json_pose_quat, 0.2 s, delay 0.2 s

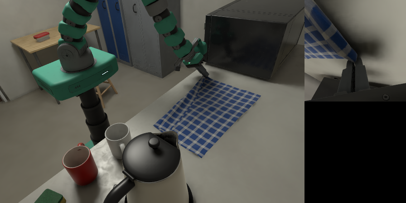R 550 389 927, 52 34 -78, -85 29 -44, 3. Camera 974 -391 1438, -58 54 -61, 73 68 -10
{"arm": {"position": [0.550, 0.389, 0.927], "rotation": [0.328, -0.596, 0.732, -0.035], "gripper": 0.003}}

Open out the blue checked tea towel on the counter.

{"arm": {"position": [0.550, 0.388, 0.926], "gripper": 0.028}}
